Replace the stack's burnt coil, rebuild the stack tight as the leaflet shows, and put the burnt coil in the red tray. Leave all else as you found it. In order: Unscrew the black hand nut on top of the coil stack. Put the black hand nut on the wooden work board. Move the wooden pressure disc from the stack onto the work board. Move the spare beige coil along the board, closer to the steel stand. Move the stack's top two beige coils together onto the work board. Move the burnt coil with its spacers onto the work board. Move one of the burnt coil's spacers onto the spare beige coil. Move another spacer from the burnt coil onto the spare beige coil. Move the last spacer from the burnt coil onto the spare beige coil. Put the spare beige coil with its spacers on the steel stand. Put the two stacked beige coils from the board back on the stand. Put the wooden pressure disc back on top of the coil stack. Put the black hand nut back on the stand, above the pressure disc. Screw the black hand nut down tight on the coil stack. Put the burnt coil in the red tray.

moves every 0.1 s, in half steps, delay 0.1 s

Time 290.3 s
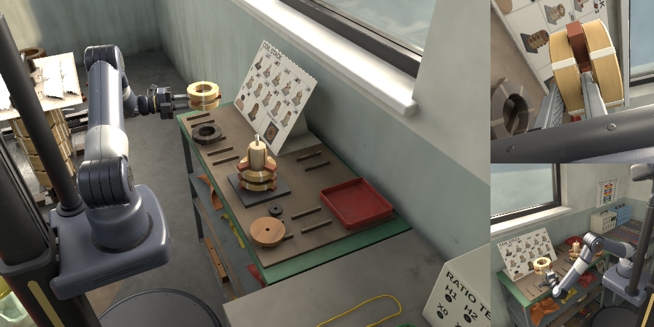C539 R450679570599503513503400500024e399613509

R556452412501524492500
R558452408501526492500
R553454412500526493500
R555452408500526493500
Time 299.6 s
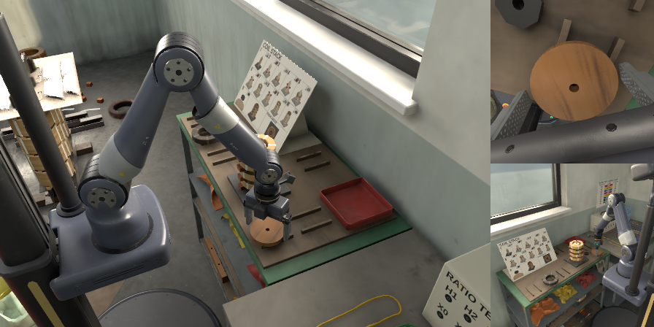C539 R511712438500600499585500447110e467581434

hold
hold
R500500500500500500480
hold
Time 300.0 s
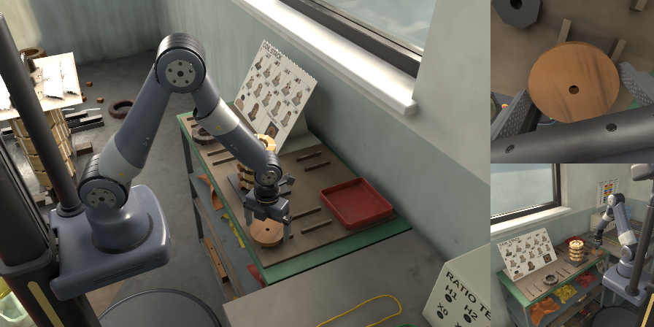C539 R511712438500600500585500447110e468581434

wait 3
R499498498
hold
hold
R499484498
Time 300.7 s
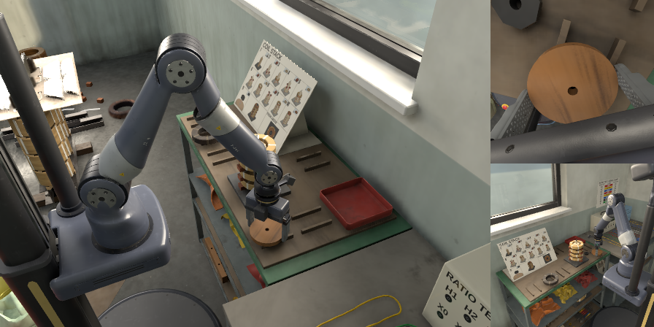C539 R511712438500600500585500447099e468581434

R500464500500498500500
R500434500500490500500
R500406500500482500500
R499388498500474500500
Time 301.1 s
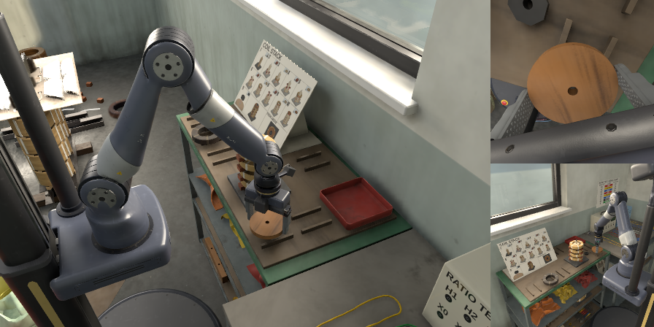C539 R511702438500600499587500451099e463578433

R497388500501468502500
R498382504501464502500
R498386511500464500500
R499392528500464500500
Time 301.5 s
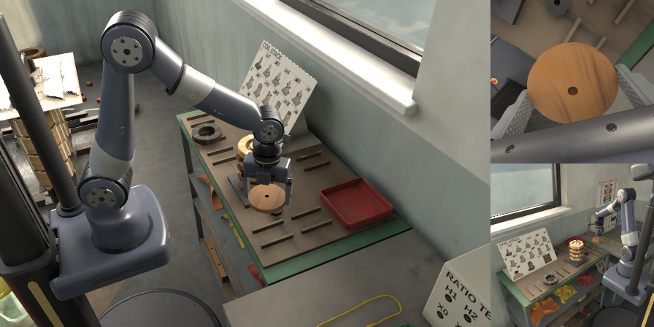C539 R511677439500600500596500474099e446569432

R496404548500464500500
R494424575500464500500
R490448596500464500500
R490474608501464502500
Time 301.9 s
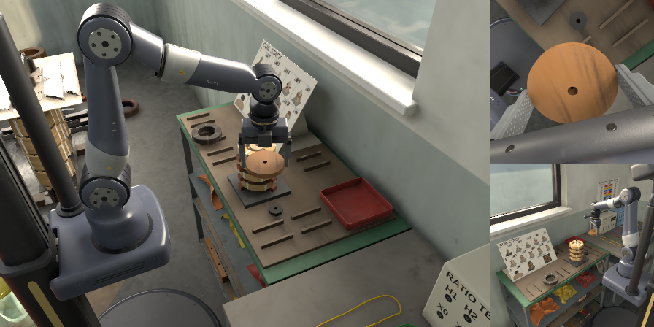C539 R510660448500600499600500497099e435565433

R488492612501464502500
R489502614503466500500
R489508614502466499500
R489518604502472499500
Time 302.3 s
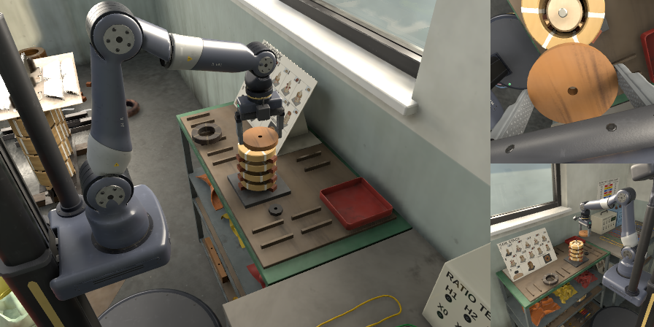C539 R507656476500600500596500527099e437566440

R491526587501480502500
R494528555501490502500
R498522524
R498510504
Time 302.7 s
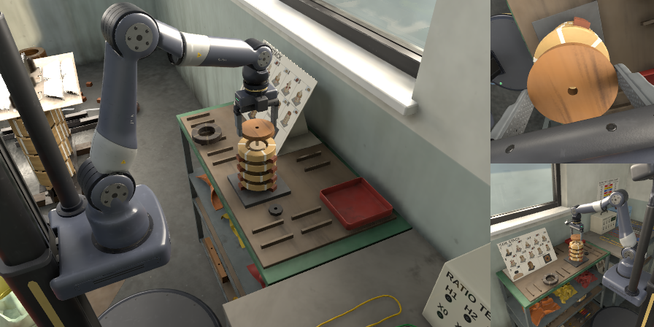C539 R505662492500600499592501539099e442569448

R499504498
hold
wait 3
R499500498
R498504497
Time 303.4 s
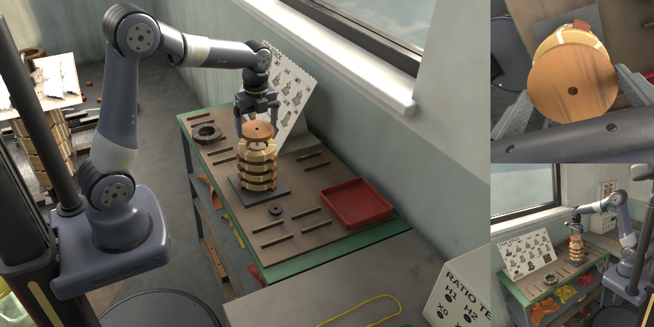C539 R505663492500600500592500539099e442570449

R498506497
R499506496
R500508497
R499510498
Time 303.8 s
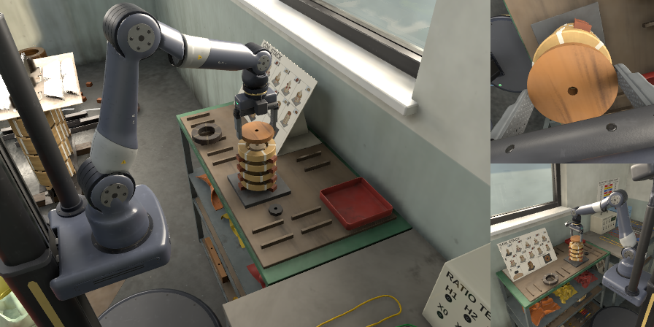C539 R505664492500600500592500539099e442570449

R499508498
R499508498
R499508498
R499508498
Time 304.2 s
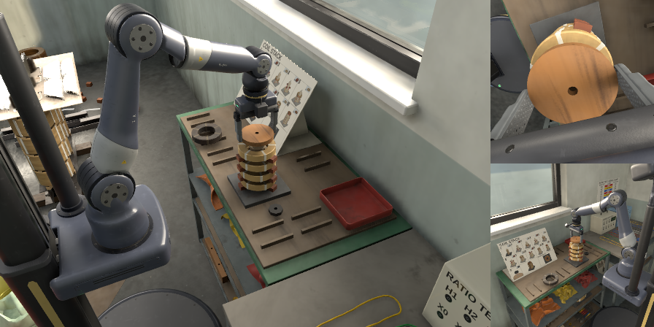C539 R505667492500600500592500539099e443570449

R499508498
R499510498
R499510498
R499508498
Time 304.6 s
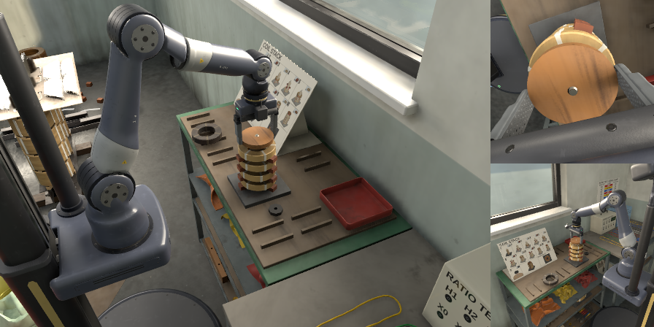C539 R505669492500600500592500539099e444571450

R500508497
R500508497
R499508498
R499508498
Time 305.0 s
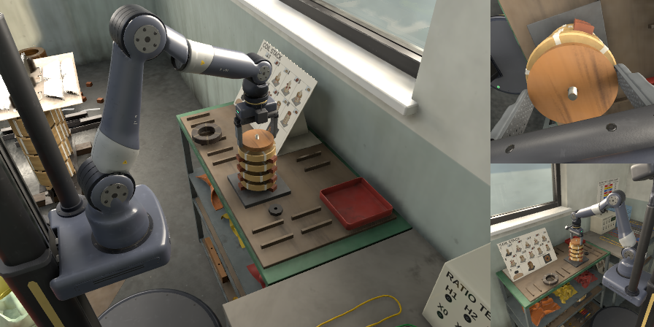C539 R505671492500600500592500539099e445571450

R499508498
R499508498
R499508498
R498512497
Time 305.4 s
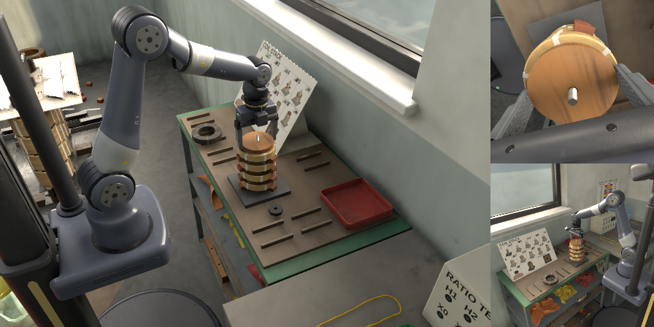C539 R505673492500600500592500539099e446572451

R498514497
R499498498500500500500
hold
hold
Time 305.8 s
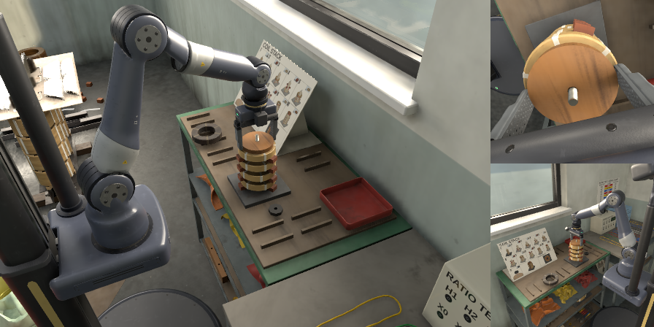C539 R505673492501600500592500539099e445571451

hold
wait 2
R499500498501500502514
hold
R499500498500500500500
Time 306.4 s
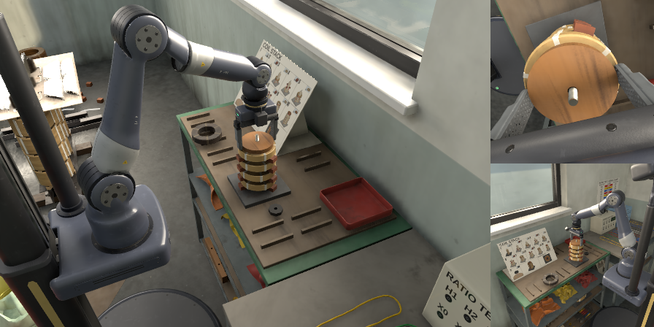C539 R505673492500600500592500539105e445572451

hold
R499490498
R500474497
R507458482
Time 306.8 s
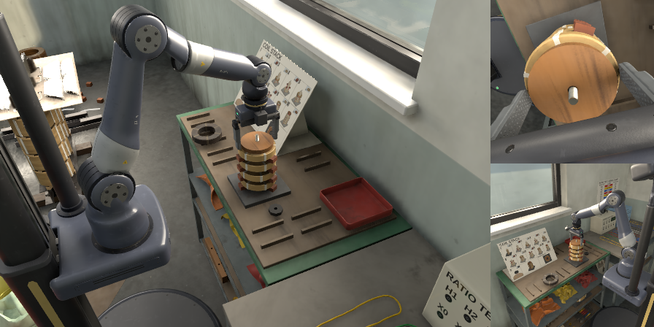C539 R505672492500600500592500539110e445571451

R516446458
R527454429
R539476403
R541510396498500501460
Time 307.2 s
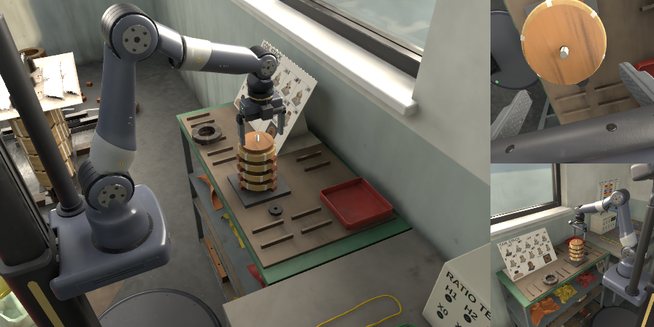C539 R510662481500600500592499539110e442569445

R541542401498500501460
R530574424500500500460
R516600455500500500460
R507620477500500500464
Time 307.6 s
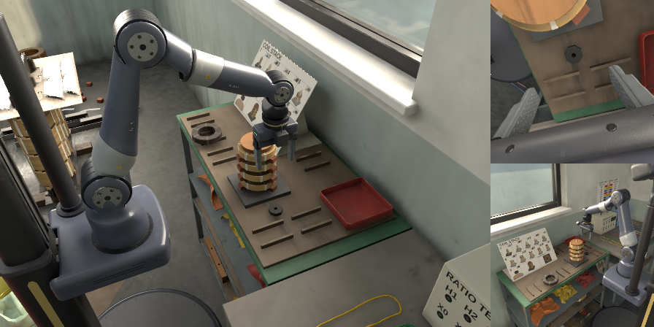C539 R517674463500600501592500539083e448570440

R502620493
R499602498
R497572500
R497540500
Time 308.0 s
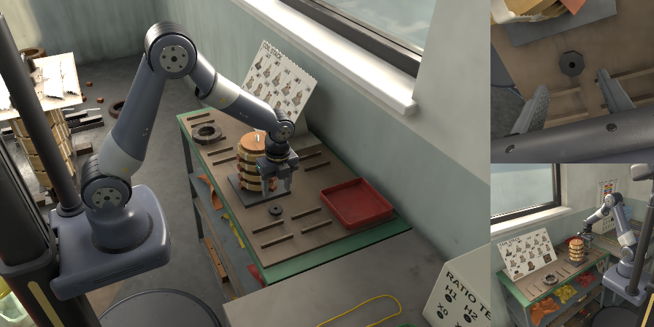C539 R518698461499600500592501539055e462578443

R499514498
hold
R499498498
hold
R497510500
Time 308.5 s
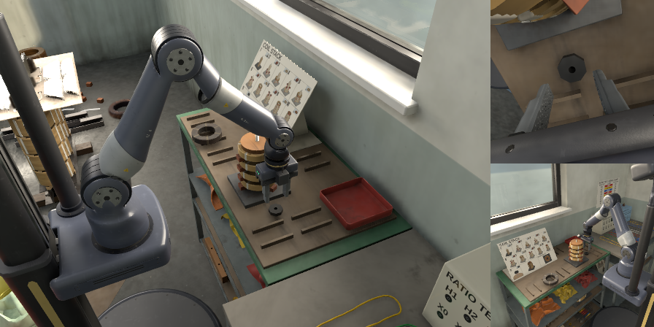C539 R518701461499600500592500539052e464580444

R497532500500502500500
R497550500500504500500
R497562500500504500500
R497554500500504500500
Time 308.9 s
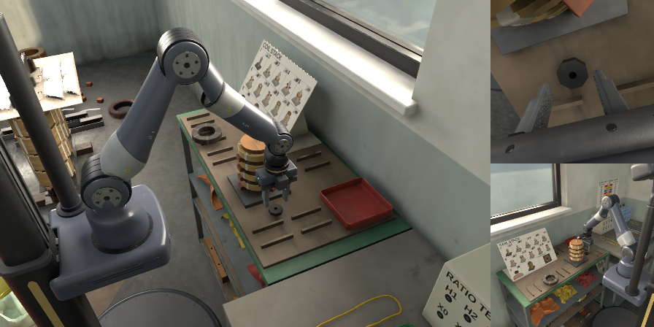C539 R518708461499600500593500538052e468583445

R498534501
R500516500
R499504498
hold
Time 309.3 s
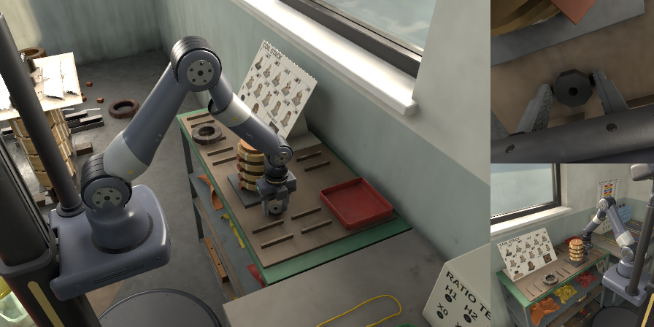C539 R518716461499600500593501536052e473588447

hold
R499498498500500500478
hold
hold
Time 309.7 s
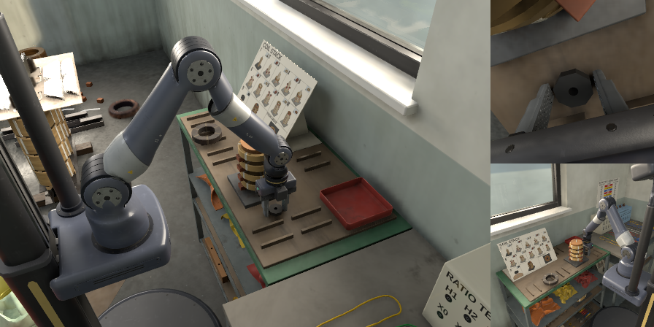C539 R518716461499600500593501536046e473588447

hold
hold
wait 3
R500484500
R500462500
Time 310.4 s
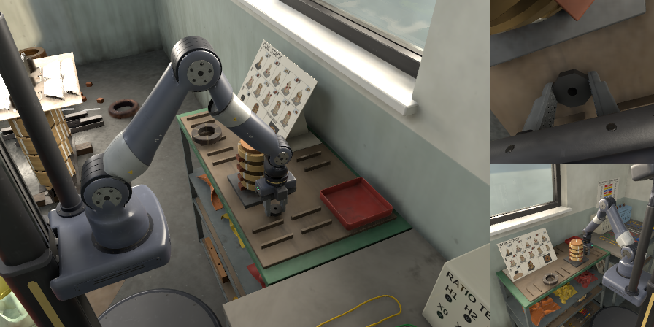C539 R518716461499600500593501536040e473588447

R499430498
R499402498
R499384498
R499382498
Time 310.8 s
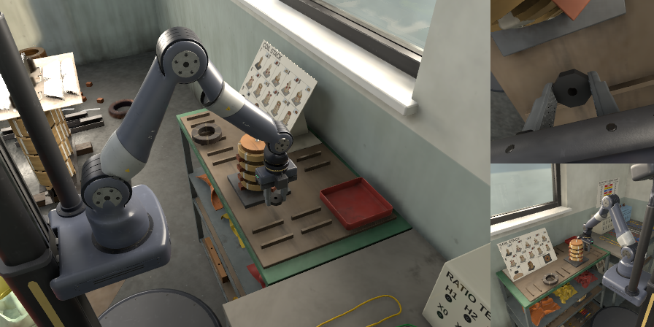C539 R518702461500600500593500536040e465580444

R500380500500496500500
R500386500500488500500
R498408501500472500500
R498426504500456500500
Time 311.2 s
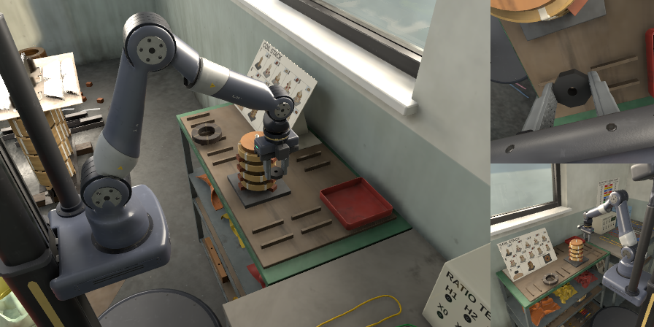C539 R518677461500600500592500540040e451572440

R494440509498446501500
R492444516500442500500
R488454527500440500500
R483466538500440500500
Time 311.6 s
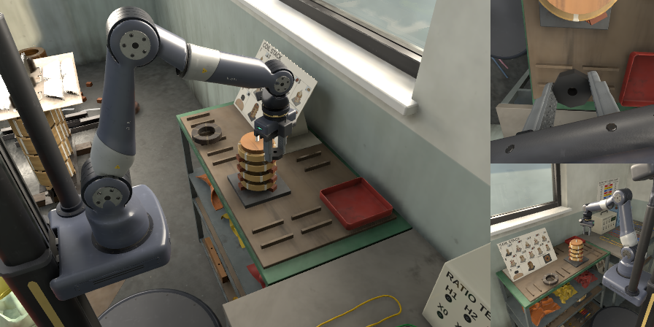C539 R517662463500600500570500571040e444569439

R481478547501440502500
R479486551501440502500
R478494550500442500500
R477500553500440500500
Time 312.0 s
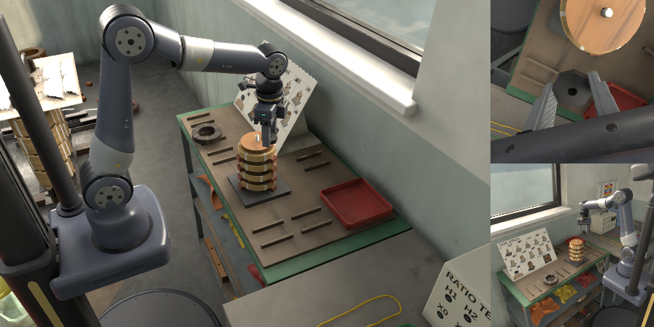C539 R513657473499600499532501595040e442568441

R477504553500440500500
R479506551503442500500
R479514549503446500500
R480524543500452500500
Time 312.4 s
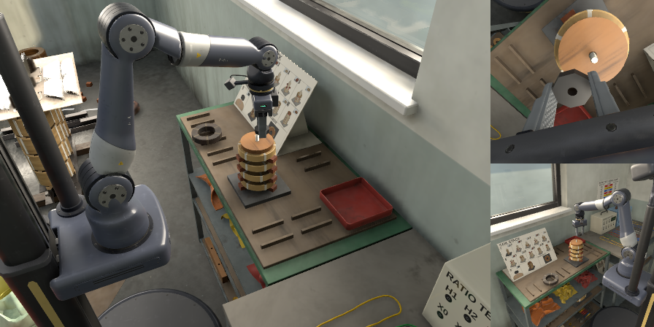C539 R508658485500600499488501599040e441568445

R486526528500470500500
R492522513502488499500
hold
R499502498500500500500
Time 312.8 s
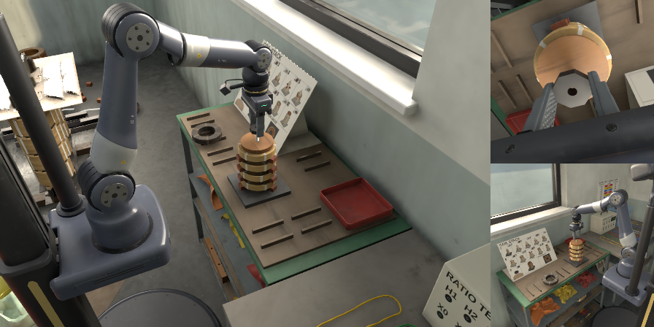C539 R505663492500600499464501593040e442570448

hold
hold
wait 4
R500500497
R499504496
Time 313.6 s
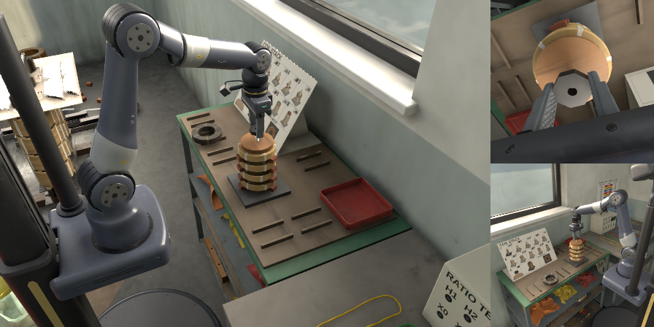C539 R505663492500600499464501593040e442570449

R499508496
R500510497
R499510498
R499510498
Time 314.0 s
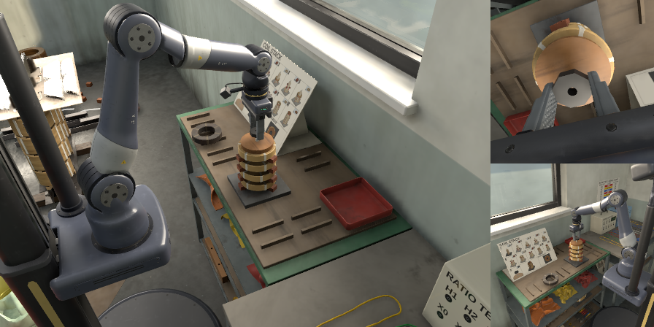C539 R505665491500600499464501593040e443570449

R499510498
R499510498
R499510498
R499508498
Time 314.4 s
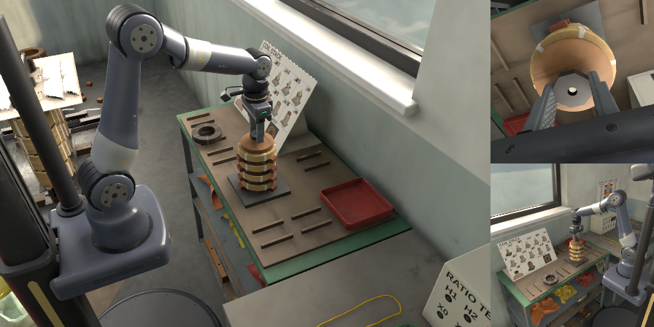C539 R505668491500600499464501593040e443570449

R500508497
R500512497
R499500498
hold
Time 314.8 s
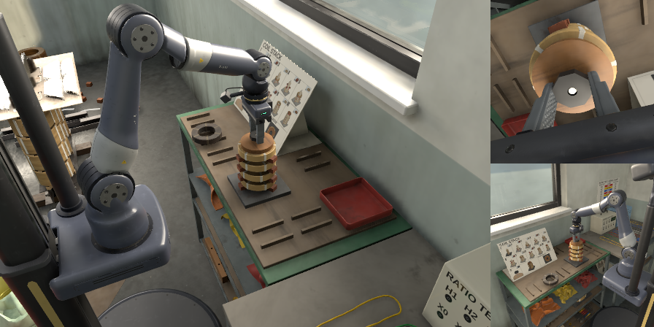C539 R505668491500600499464501593040e444571450

hold
R500500497
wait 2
R500500497500546500500
R500500497500592500500
R500500497500608500500
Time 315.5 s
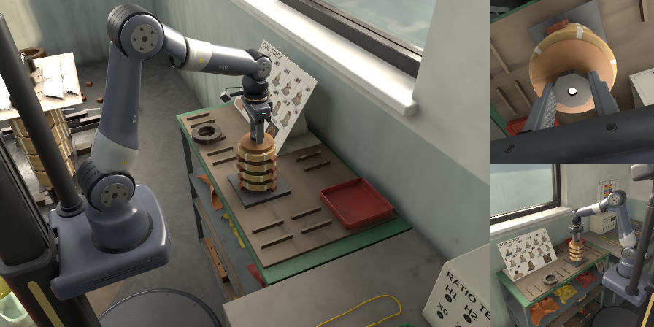C539 R505668491500600499477501597040e444571450

R500500497500610500500
R500500497500610500500
R499500496500612500500
R499500496500610500500
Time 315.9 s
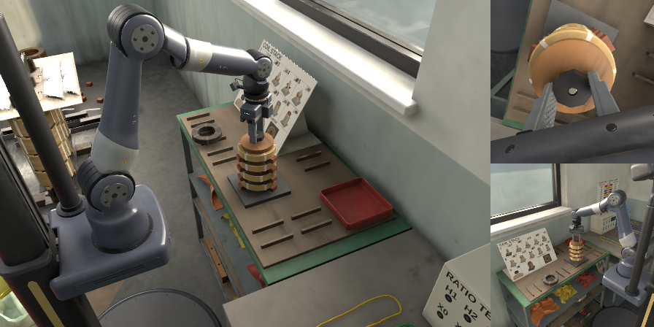C539 R505668491499600500556501583040e444571450

R499500496500612500500
R499500496500612500500
R499500496500612500500
R499500496500612500500
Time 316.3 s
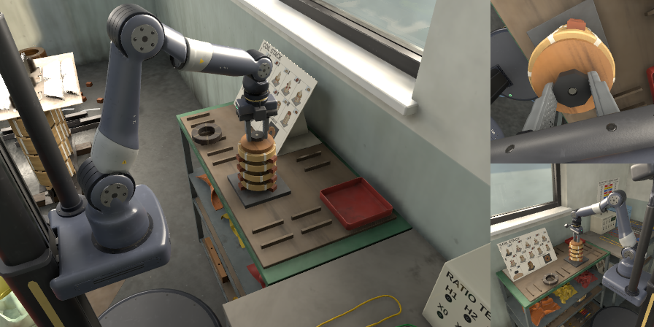C539 R505668492499600501599500515040e444571449

R499500496498610501500
R499500496498608501500
R499500496500610500500
R498500497498612501500
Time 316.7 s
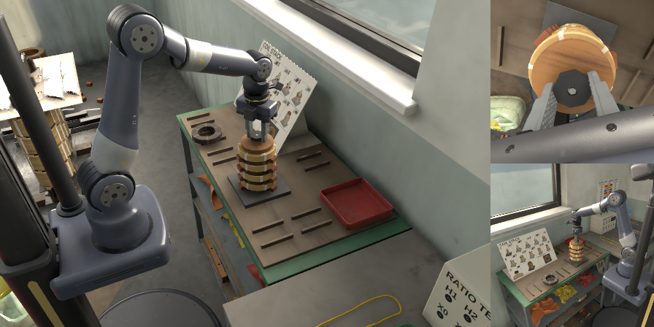C539 R505669492500600501578501437040e444571449

R498500497498610501500
R498500497498610501500
R498500497498610501500
R498500497498612501500
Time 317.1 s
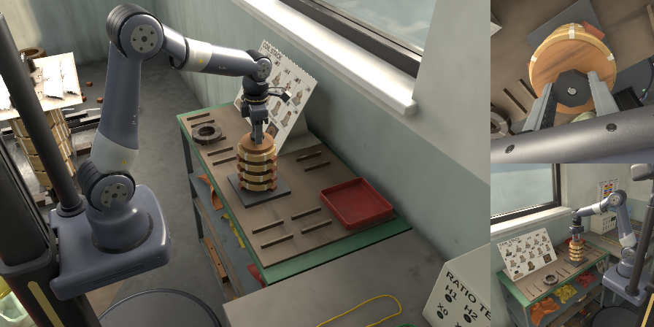C539 R506669491501600501505501400040e444570449

R498500497500610500500
R498500497500610500500
R498500497500610503500
R498500497501610502500
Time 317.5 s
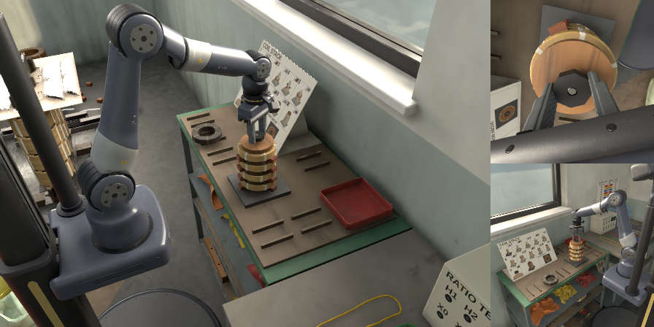C539 R505669491501600500429501429040e443570449

R498500497500612500500
R499500498500612500500
R499500498501612502500
R499500498501612502500
